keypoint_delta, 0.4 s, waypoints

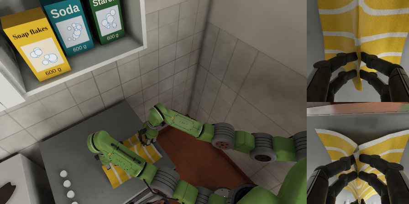R -71 925 475, -32 95 -6, 53 12 -84, 0, tips 18 -6 144, 18 9 143, -18 7 144, -18 -8 145. L -248 930 362, -5 100 7, 53 8 -85, 0, tips 19 8 143, 18 -7 142, -18 -7 143, -18 7 143. Camera 1000, -2 78 63, 100 3 0

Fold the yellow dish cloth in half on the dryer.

R489442515484491529484497530t500511495i500485494m500482491r500518491 L487441518485499525486494524t500474484i500534476m500536474r500464475
